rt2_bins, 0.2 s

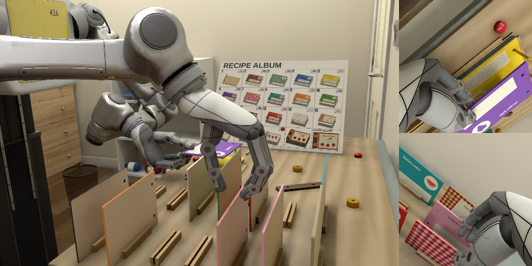R 771 -339 990, -1 0 -100, 100 9 -1, 24, tips 15 31 134, 25 71 136, 6 71 136, -11 71 131. L 559 -16 925, 100 0 2, -2 -6 100, 0, tips 17 -42 134, 25 -57 136, 6 -56 134, -11 -53 131. Base. Camera 912 -821 1198, -36 90 -25, 93 36 -4

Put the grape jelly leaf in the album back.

0 128 128 120 128 127 128 195 128 128 128 128 128 128 128 128 128 128 128 128 128 137 127 128 127 129 254 128 128 128 128 128 128 128 128 128 128 128 128 128 128 128
